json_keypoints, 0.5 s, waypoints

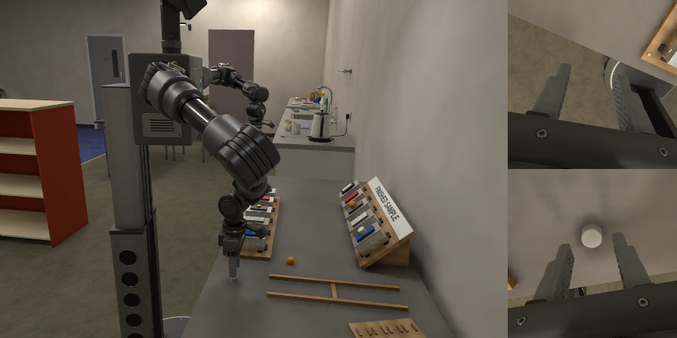R 268 -324 45, 0 0 -100, -17 -99 0, 42. L 357 467 205, 0 0 -100, 2 -100 0, 45. Base. Camera 277 -1206 619, 4 96 -29, 100 -4 2
{"right": {"points": [267.2, -324.0, 165.5, 273.0, -293.2, 45.5, 262.5, -354.2, 45.4]}, "left": {"points": [357.5, 466.9, 325.3, 357.8, 434.5, 205.3, 356.7, 499.5, 205.3]}, "base": [0.0, 0.0, 0.000]}

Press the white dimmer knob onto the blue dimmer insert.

{"right": {"points": [268.4, -323.3, 151.1, 274.4, -292.6, 31.2, 263.8, -353.5, 31.0]}, "left": {"points": [357.1, 467.0, 325.5, 357.4, 434.3, 205.5, 356.4, 499.4, 205.4]}}
